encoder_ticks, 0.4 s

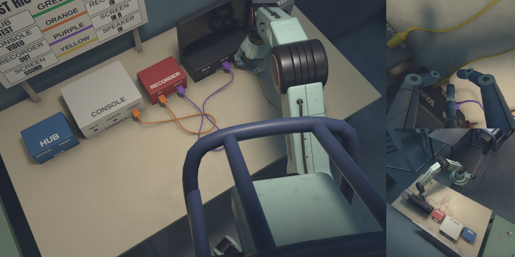R joints 34 35 84 9 49 -149, 468 -321 40, 7 -1 -100, -34 94 -3, 29, tips 0 -22 146, 19 11 146, -19 11 146. Torso joints 230. Base. Camera 11 304 1113, 34 -26 -90, -65 -76 -2
2438,2446,3008,2154,2610,347,29,0,-22,146,19,11,146,-19,11,146,230,0,0,2048

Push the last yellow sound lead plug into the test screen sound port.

2438,2446,3008,2154,2608,347,24,0,-18,146,16,9,146,-16,9,146,230,0,0,2048
